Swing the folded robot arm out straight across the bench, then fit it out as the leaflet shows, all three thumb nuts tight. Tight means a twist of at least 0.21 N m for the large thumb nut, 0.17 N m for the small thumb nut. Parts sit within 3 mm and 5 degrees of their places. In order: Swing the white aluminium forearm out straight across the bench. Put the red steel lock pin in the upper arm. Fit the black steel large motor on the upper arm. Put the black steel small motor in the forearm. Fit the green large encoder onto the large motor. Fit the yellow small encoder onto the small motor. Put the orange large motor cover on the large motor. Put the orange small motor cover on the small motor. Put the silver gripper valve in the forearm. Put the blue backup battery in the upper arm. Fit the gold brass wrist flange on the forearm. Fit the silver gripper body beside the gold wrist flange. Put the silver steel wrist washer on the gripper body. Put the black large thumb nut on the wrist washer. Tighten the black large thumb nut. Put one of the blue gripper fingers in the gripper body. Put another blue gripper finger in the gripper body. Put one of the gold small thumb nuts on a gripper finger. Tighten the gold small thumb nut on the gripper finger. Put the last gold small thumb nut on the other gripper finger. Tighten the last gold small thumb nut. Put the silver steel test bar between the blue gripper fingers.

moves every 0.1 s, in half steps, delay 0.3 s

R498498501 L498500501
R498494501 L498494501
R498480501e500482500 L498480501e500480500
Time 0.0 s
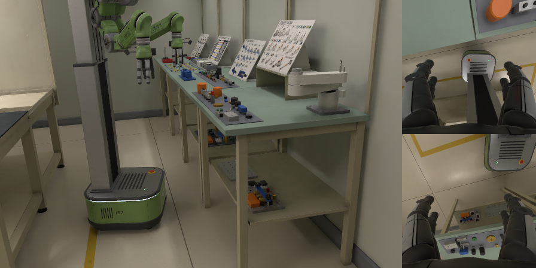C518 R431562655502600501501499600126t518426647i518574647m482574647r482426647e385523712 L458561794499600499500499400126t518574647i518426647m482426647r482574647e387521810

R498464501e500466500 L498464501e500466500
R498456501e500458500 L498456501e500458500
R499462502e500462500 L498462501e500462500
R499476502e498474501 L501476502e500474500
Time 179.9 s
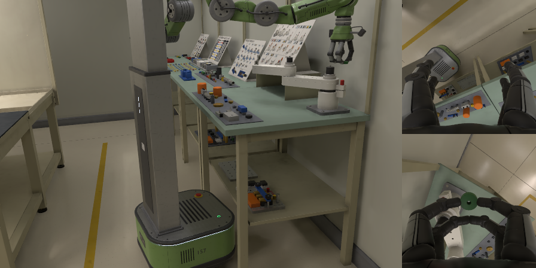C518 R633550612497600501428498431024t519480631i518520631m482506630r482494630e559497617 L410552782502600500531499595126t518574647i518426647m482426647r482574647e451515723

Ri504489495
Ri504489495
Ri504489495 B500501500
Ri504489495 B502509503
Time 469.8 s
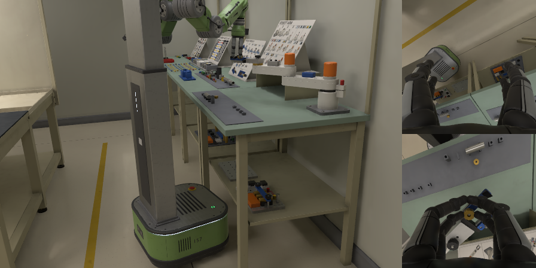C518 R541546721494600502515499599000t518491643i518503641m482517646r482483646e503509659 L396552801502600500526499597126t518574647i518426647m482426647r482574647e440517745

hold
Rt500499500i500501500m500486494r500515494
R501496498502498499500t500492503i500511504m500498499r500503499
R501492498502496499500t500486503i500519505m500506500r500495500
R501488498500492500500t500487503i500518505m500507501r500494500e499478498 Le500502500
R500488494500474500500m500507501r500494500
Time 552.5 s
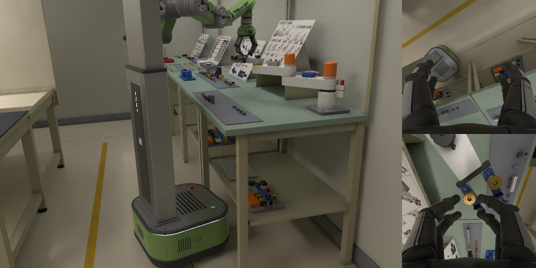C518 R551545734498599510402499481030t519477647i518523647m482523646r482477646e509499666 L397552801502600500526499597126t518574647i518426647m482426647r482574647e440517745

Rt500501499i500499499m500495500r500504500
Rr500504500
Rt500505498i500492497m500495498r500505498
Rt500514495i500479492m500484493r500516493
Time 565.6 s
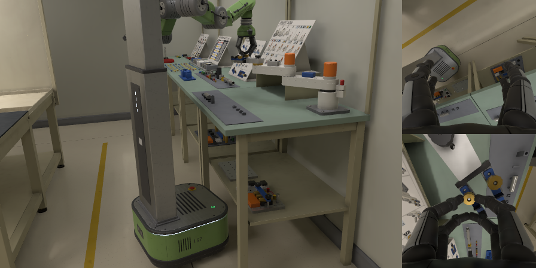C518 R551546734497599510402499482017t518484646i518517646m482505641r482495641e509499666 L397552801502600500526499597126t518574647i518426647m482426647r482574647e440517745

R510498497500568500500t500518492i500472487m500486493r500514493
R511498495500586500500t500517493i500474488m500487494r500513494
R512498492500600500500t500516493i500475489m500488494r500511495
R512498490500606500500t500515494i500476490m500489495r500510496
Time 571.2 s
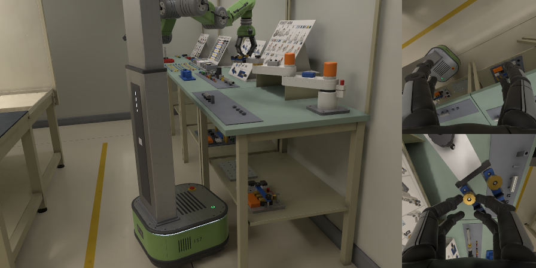C518 R551546734498599510402499482020t518483647i518519647m482516646r482484646e509499666 L396552801502600500526499597126t518574647i518426647m482426647r482574647e440517745

hold
R501498498502508499500t500521490r500518491
R503498497502522499500i500468484m500482490
R507498496500544500500
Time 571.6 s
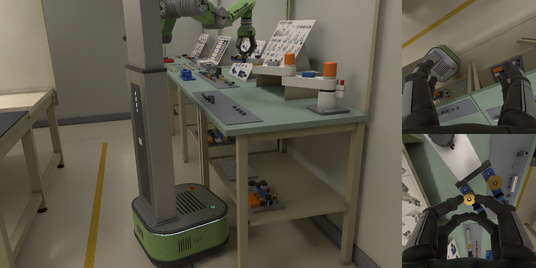C518 R551546734498599510402499482017t518484646i518517646m482505642r482495641e509499666 L397552801502600500526499597126t518574647i518426647m482426647r482574647e440517745

R510498497500568500500t500520491i500469485m500483491r500517491
R511498495500586500500
R512496492500598500500t501519492i500471486m500484492r500515492
R514496490500606500500
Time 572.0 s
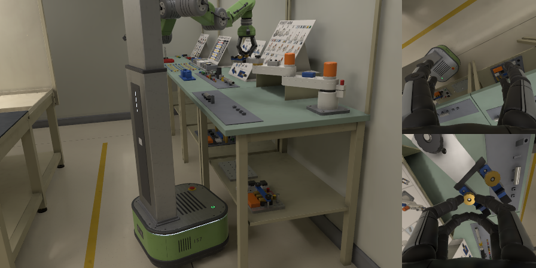C518 R553546734501599511401500513017t518484646i518517646m482505642r482495642e509501666 L397552801502600500526499597126t518574647i518426647m482426647r482574647e440517745

R511498488500610500500t501518492i500472487m500485492r500514493
R508498485500608500500i500473488m500486493r500513494
R506498484500608500500t500516493i500474489m500488494r500512495
R503498482500608500500i500475489m500489494r500511495
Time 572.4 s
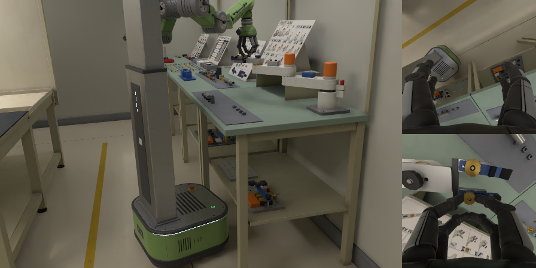C518 R557546733508599507437499577017t519484646i518517646m482505642r482495642e509505667 L397552801502600500526499597126t518574647i518426647m482426647r482574647e440517745

R501498483500608500500t499515494i500476490m500490495
R498498484500610500500t499514494i500477490r500510495
R495498483500608500500i500478491m500491496r500509496
R494498485500608500500t500514494i500479491m500492496r500508496
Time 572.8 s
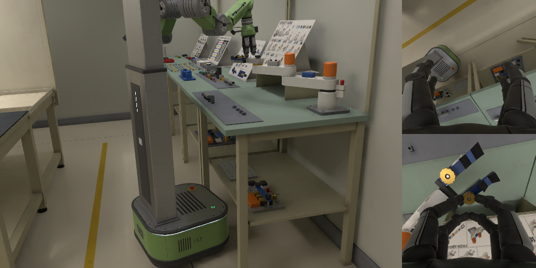C518 R559546728511599499511499599017t519484646i518517646m482505642r482494642e510507668 L397552801502600500526499597126t518574647i518426647m482426647r482574647e440517745

R490498486500608500500t500513495i500480492m500493497r500507497
R490498488500598500500i500481493
R491498492500578500500m500493497r500506497
R494498493500552500500t500513495i500482493
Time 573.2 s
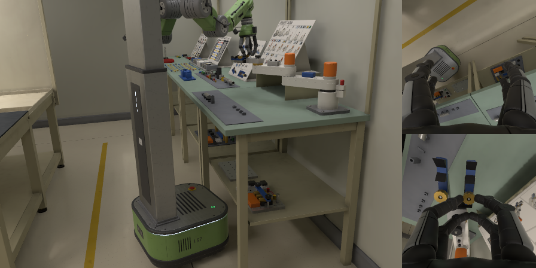C518 R557546724507599492579499561018t518483646i518517646m482506643r482494642e511509669 L397552801502600500526499597126t518574647i518426647m482426647r482574647e440517745

R496498495500524500500i500483493m500494497r500505498
Rt500512495i500484494m500495498
Ri500485494m500496498r500504498
Rt500511495
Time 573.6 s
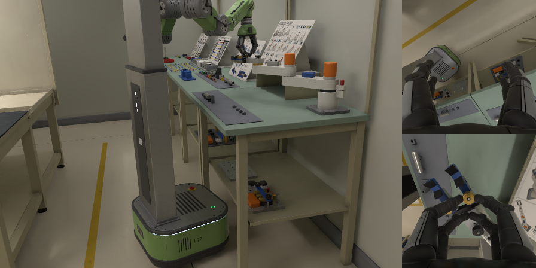C518 R555546723504599489597499525018t518483647i518517647m482506643r482494643e511507669 L397552801502600500526499597126t518574647i518426647m482426647r482574647e440517745

Rt500506498i500493497m500498499r500502499
Rt500501500i500499500m500499500r500501500
R501494496502498499500t500499500i500501500m500501500r500499500
R501488496500496500500t500499500i500501500m500501500r500498500
R501484498500484500500t500498500i500502500m500502500r500498500
R504486501500462500500t500498500i500503500m500503500r500497500
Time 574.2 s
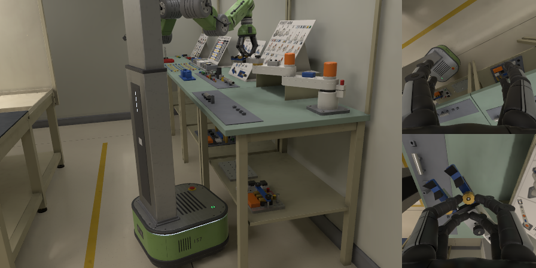C518 R556546723504599490597499526021t518481647i518518647m482507643r482493643e511507669 L397552801502600500526499597126t518574647i518426647m482426647r482574647e440517745

R507492502501434502500t500495500i500505500m500511502r500490502
R510496506501406502500t500497500m500512503r500488503
R511498509500388500500m500511503r500489503
R509498510500382500500m500507502r500493502
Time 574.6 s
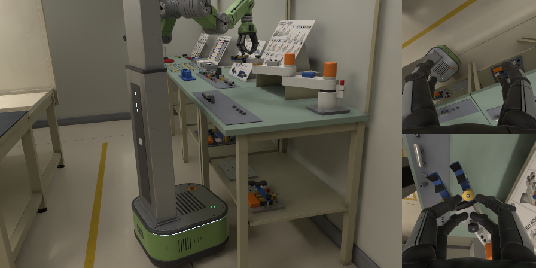C518 R557543724506599491586500551026t518478647i518521647m482511644r482489643e511505669 L397552801502600500526499597126t518574647i518426647m482426647r482574647e440517745

R505498511502382499500m500504501r500496501
R501500512502384499500m500503500
R498498513500382500500
R493498512500382500500r500499500
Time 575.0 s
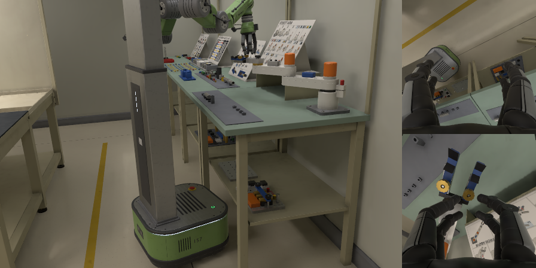C518 R559543728510599498519500598031t518477647i518523647m482522647r482478646e510504668 L397552801502600500526499597126t518574647i518426647m482426647r482574647e440517745

R493498512502382499500r500499500
R490500509500382500500
R487500506500384500500
R485500504500384500500
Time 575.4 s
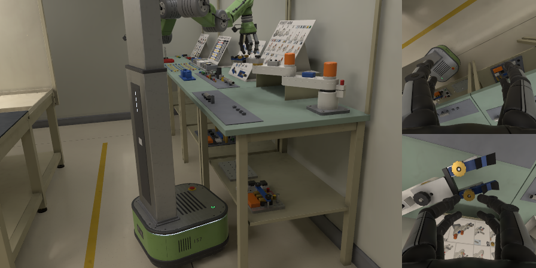C518 R557543733508599507437499578031t518477647i518523647m482523646r482477646e510502667 L397552801502600500526499597126t518574647i518426647m482426647r482574647e440517745

R486502502500394500500
R489504499502418499500
R493510496502448499500
R495514495500474500500
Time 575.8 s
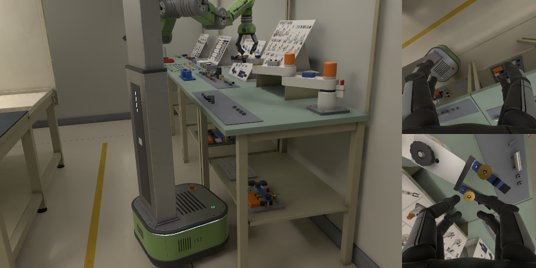C518 R553543734500599510400499506031t518477647i518523647m482523646r482477646e509499667 L397552801502600500526499597126t518574647i518426647m482426647r482574647e440517745

R497512497
hold
R499500498
hold
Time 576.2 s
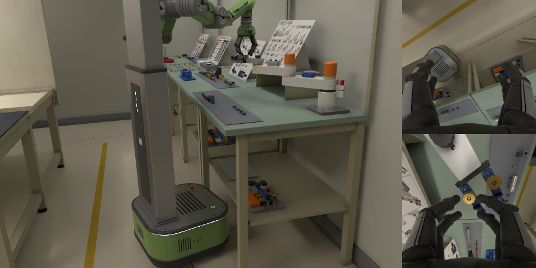C518 R551546734497599510402499481031t518477647i518523647m482523646r482477646e509499666 L397552801502600500526499597126t518574647i518426647m482426647r482574647e440517745

hold
Rt500506499i500494499m500495500r500505500
hold
Rt500506500i500494500
Rt500505500i500495500m500495500r500505500
Rt500501500i500499500m500499500r500501500
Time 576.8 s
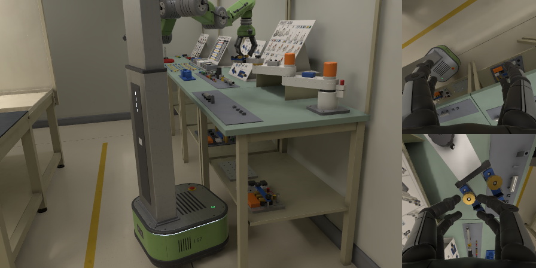C518 R551546734498599510402500481023t518481647i518520646m482521647r482480647e509499666 L397552801502600500526499597126t518574647i518426647m482426647r482574647e440517745

Rt500509496i500487494m500488495r500512495
Rt500517492i500475488m500477489r500523489
Rt500521490i500469485m500472486r500528486
Rt500521490i500470485m500480490r500520490
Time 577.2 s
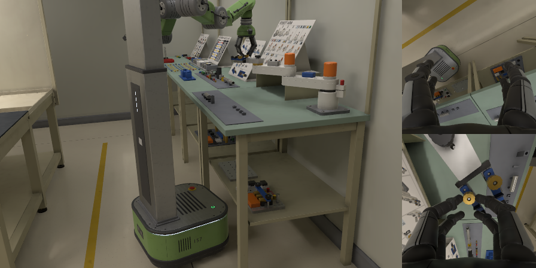C518 R551546734498599510402499482020t518482647i518518647m482516646r482484646e509499666 L397552801502600500526499597126t518574647i518426647m482426647r482574647e440517745

Rt500522490i500469485m500482491r500518491
R501498498500508500500m500483491r500517491
R503498497500524500500t501521490i500470485m500484491r500516491
R507498496500544500500t501520491i500471486m500485492r500515492
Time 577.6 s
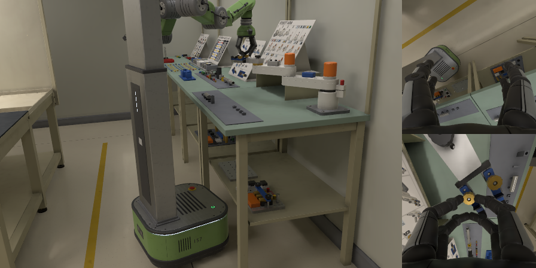C518 R551546734498599510402499481017t518484646i518517646m482505642r482495642e509499666 L397552801502600500526499597126t518574647i518426647m482426647r482574647e440517745

R509498495500568500500t500519492i500473487m500486493r500514493
R511498495500586500500t500518492i500474488m500487494r500513494
R512498492500598500500t500517493i500474489m500488494r500512494
R511500488500606500500i500475489
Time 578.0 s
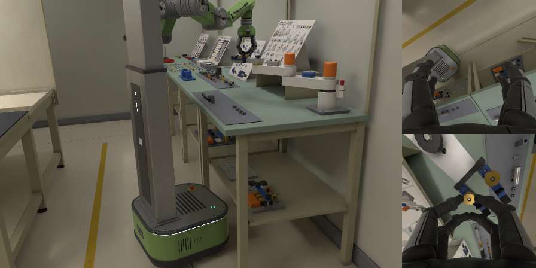C518 R553546734501599510401499513017t519484646i518517646m482505642r482495642e509501666 L397552801502600500526499597126t518574647i518426647m482426647r482574647e440517745

R511500487500608500500t500516493i500476490m500489495r500511495
R508500485500610500500i500477490m500490495r500510495
R506498484500610500500t500515494m500491496r500509496
R503498482500608500500i500478491
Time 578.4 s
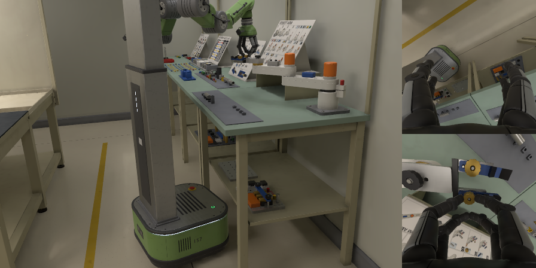C518 R557546733507599507436499577017t518484646i518517646m482506642r482495642e509505667 L397552801502600500526499597126t518574647i518426647m482426647r482574647e440517745

R501500483500608500500t500514494
R499500482500608500500m500492496r500508496
R495500483500608500500
R494500485500610500500i500479492
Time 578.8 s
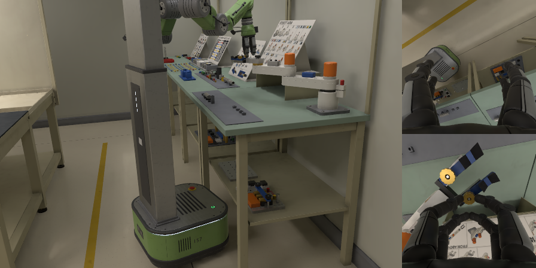C518 R559546728510599500511499599018t518484646i518517646m482506642r482494642e510507668 L397552801502600500526499597126t518574647i518426647m482426647r482574647e440517745

R490498486500608500500i500480492
R490500488500596500500
R491500492498578501500
R495500495498552501500
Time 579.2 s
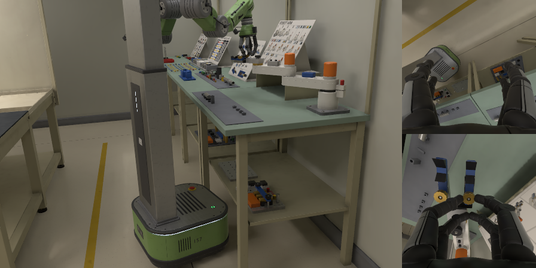C518 R557546724507599492579499561018t518483646i518517646m482506642r482494642e511509669 L396552801502600500526499597126t518574647i518426647m482426647r482574647e440517745

R497500497500524500500
hold
hold
Rt500511496i500485494m500494497r500506497
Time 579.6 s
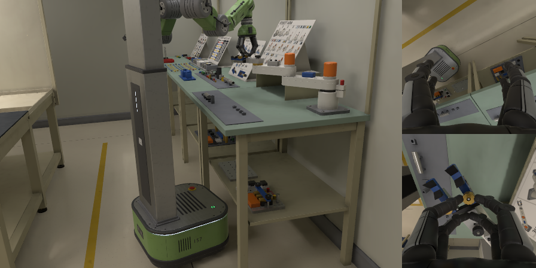C518 R555546723503599489597499525018t518483646i518517646m482506642r482494642e511508669 L396552801502600500526499597126t518574647i518426647m482426647r482574647e440517745

R501498496500498500500t500504499i500495498m500498499r500502499
R501492496t500499500i500501500m500501500r500499500
R503486497500492500500t500499500i500501500m500501500r500499500
R504484499500474500500t500498499i500502500m500502500r500498500
R506488500500450500500t500498499i500503500m500502500r500498500
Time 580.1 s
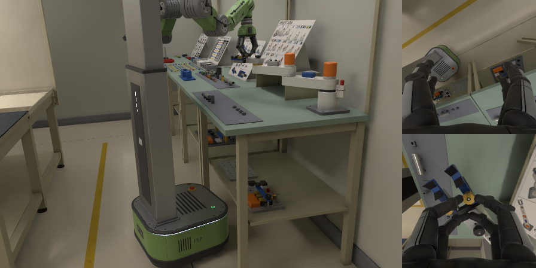C518 R555546723503599490597499526019t518482647i518518646m482506643r482494643e511507669 L397552801502600500526499597126t518574647i518426647m482426647r482574647e440517745

R507494504500420500500t500495500i500506500m500509501r500491501
R510496507500398500500t500497500i500504500m500512502r500488502
R509498510500386500500t500498500m500512503r500488503
R507500510500384500500t500499500r500492502
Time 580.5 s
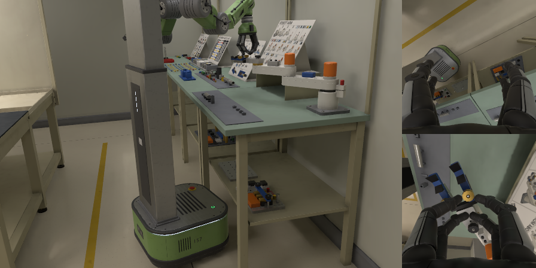C518 R557543723506599491587500550024t518480646i518520647m482509643r482491643e511505669 L397552801502600500526499597126t518574647i518426647m482426647r482574647e440517745

R503500512502386499500m500505502r500495502
R499498513502386499500r500497501
R497498511500384500500
R495498512500386500500
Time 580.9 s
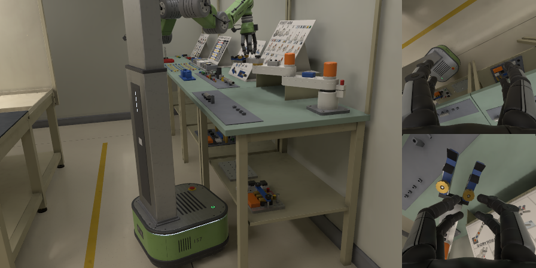C518 R559543728511599498522500598030t518477646i518523647m482521646r482479646e510504668 L397552801502600500526499597126t518574647i518426647m482426647r482574647e440517745

R493498510500386500500m500501500
R488500510500386500500
R487500506500386500500
R486500502500390500500
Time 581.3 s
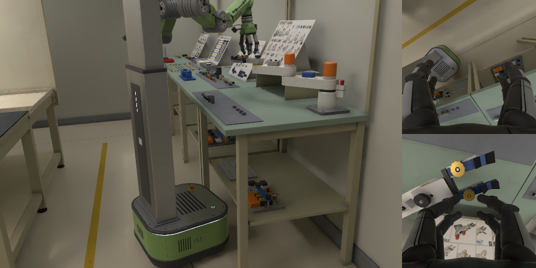C518 R557543732508599507441500581031t518477646i518523647m482523646r482477646e510502667 L397552801502600500526499597126t518574647i518426647m482426647r482574647e440517745

R487504499500408500500
R491508496502432499500
R495512497502462501500
R497512497500486500500
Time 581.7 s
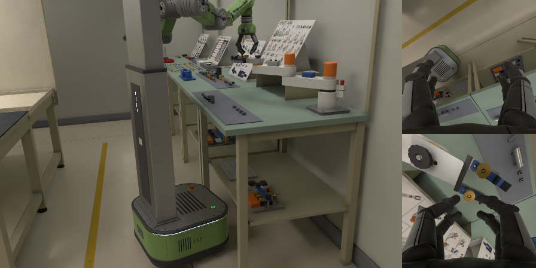C518 R553544734501599510401500513031t518477646i518523647m482523646r482477646e509500666 L397552801502600500526499597126t518574647i518426647m482426647r482574647e440517745

R499508498
R499504496500500500500
hold
hold
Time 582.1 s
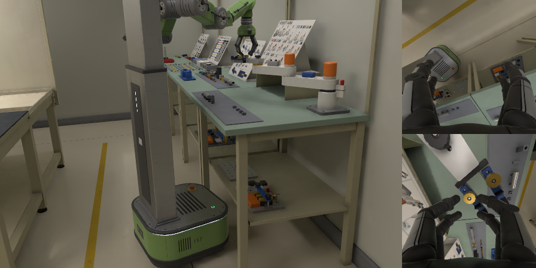C518 R552546734498599510401499488031t518477646i518523647m482523646r482477646e509500666 L397552801502600500526499597126t518574647i518426647m482426647r482574647e440517745

R499498498t500502500i500497500m500498500r500502500
Rt500504500i500495500m500495500r500504500
Rt500504500
Rt500504500i500495500m500495500r500504500
Rt500504500i500499500m500495500r500504500
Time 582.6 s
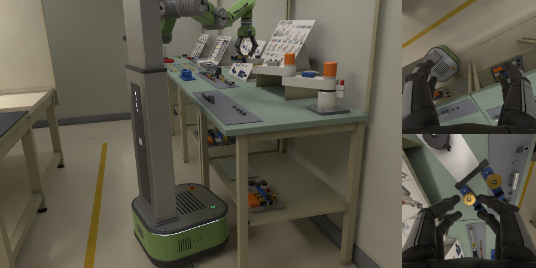C518 R552546734498599510401499488029t518477646i518522647m482523646r482478646e509500666 L397552801502600500526499597126t518574647i518426647m482426647r482574647e440517745

Rt500504500r500504500
Rt500504498i500492497m500494498r500506498
Rt500511495i500480492m500485493r500515493
Rt500517492i500471487m500476488r500523489
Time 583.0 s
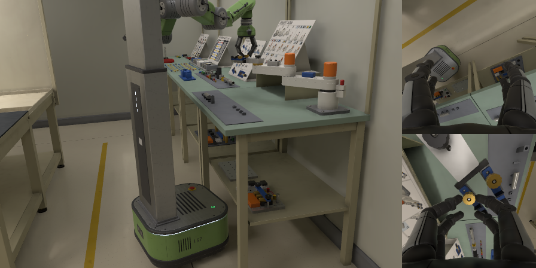C518 R552546734498599510401499488022t518482647i518519647m482517646r482482646e509500666 L397552801502600500526499597126t518574647i518426647m482426647r482574647e440517745

Rt500515493i500475489m500482491r500517492
Rt500512495i500480492m500493497r500506497
Rt500514494i500478490m500491496r500509496
R501498498500502500500t500508497i500486495m500499500r500501500
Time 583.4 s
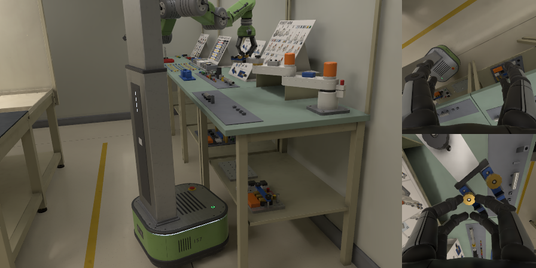C518 R552546734498599510401499488018t518483646i518517646m482505642r482494641e509500666 L397552801502600500526499597126t518574647i518426647m482426647r482574647e440517745

R502498499500514500500t500509497i500484494m500497499r500503499
R504498499500530500500t500508497i500486495m500498500r500501500
R508498498500550500500t500510497i500484494m500496499r500503499
R512500497500570500500t500512495i500481492m500493497r500507497
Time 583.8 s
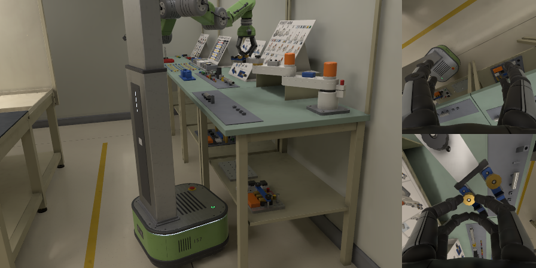C518 R552546734498599510400499492018t518483646i518517646m482506642r482493642e509500666 L397552801502600500526499597126t518574647i518426647m482426647r482574647e440517745

R513498494500586500500t500514494i500478490m500490495r500510495
R512498492500594500500t500516493i500475489m500488494r500512494
R512498490499596498500t500517492i500473487m500486492r500514493
R511498488499598498500t500519491i500471485m500484491r500515491
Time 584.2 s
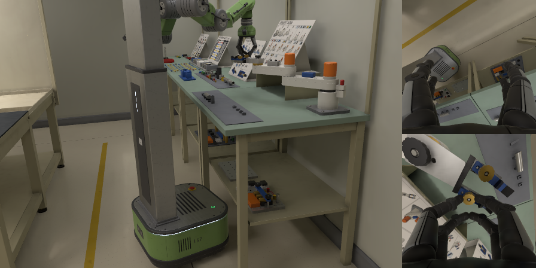C518 R554546734503599510408499540018t518483646i518517646m482506642r482494642e509503666 L396552801502600500526499597126t518574647i518426647m482426647r482574647e440517745

R511498487500598500500i500472486m500485491r500515492
R508498485500594500500t500518492
R506498486499580498500
R505498488500560500500
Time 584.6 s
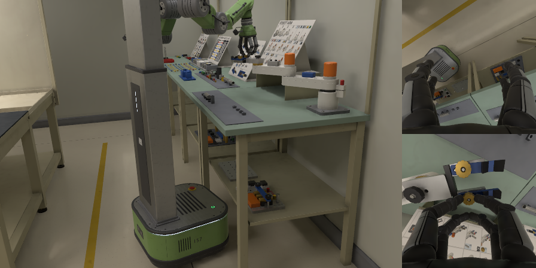C518 R558546732509599505456499590017t518484646i518517646m482505642r482494642e510506667 L396552801502600500526499597126t518574647i518426647m482426647r482574647e440517745

R502498491500534500500
hold
R499498496500502500500
hold
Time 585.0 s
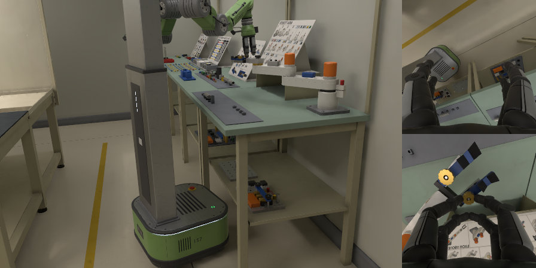C518 R559546729511599501500499600017t518484646i518517646m482505642r482494642e510507668 L397552801502600500526499597126t518574647i518426647m482426647r482574647e440517745

Rt501522489i500468483m500481489r500519489
R501498496t501526486i500462478m500476484r500524485
R501500496t501527485i500461476m500475483r500525483
Rt500529485i500459475m500473482r500527483
R500500494500504500500t500528485
